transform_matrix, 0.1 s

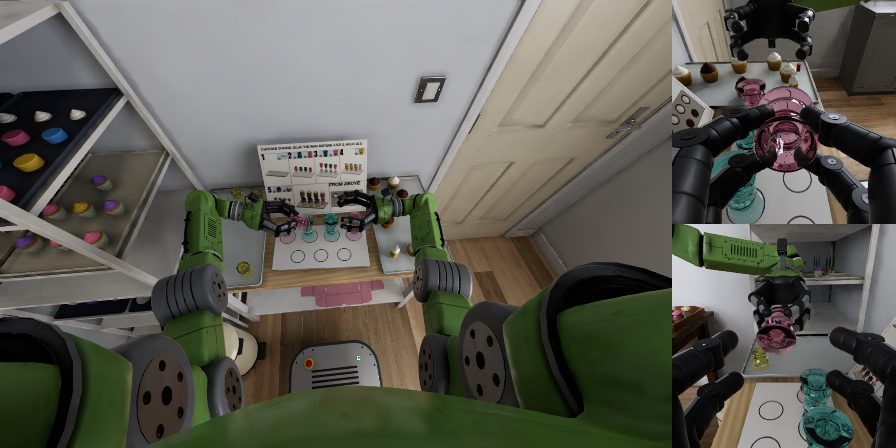R 518 -70 239, 0 100 0, 100 0 0, 66, tips 18 -41 147, 18 41 147, -18 41 146, -18 -41 147. L 512 91 223, -6 -94 -33, -100 8 -2, 17, tips 19 18 145, 18 -14 146, -18 -14 146, -18 18 146. Base. Camera 104 -6 810, 54 -5 -84, -9 -100 0
right matrix: -0.002 1.000 0.003 0.518 0.004 -0.003 1.000 -0.070 1.000 0.002 -0.004 0.239; gripper: 0.066; thumb: 0.018 -0.041 0.147; index: 0.018 0.041 0.147; middle: -0.018 0.041 0.146; ring: -0.018 -0.041 0.147
left matrix: -0.045 -0.997 -0.064 0.512 -0.333 0.075 -0.940 0.091 0.942 -0.021 -0.335 0.223; gripper: 0.017; thumb: 0.019 0.018 0.145; index: 0.018 -0.014 0.146; middle: -0.018 -0.014 0.146; ring: -0.018 0.018 0.146
base: 0.000 0.000 0.000

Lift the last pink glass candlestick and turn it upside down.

right matrix: -0.002 1.000 0.004 0.518 0.005 -0.004 1.000 -0.070 1.000 0.003 -0.005 0.240; middle: -0.018 0.042 0.146
left matrix: -0.019 -0.999 -0.036 0.513 -0.174 0.038 -0.984 0.056 0.984 -0.012 -0.175 0.232; gripper: 0.002; thumb: 0.018 0.011 0.143; index: 0.018 0.003 0.138; middle: -0.018 0.001 0.139; ring: -0.018 0.000 0.139
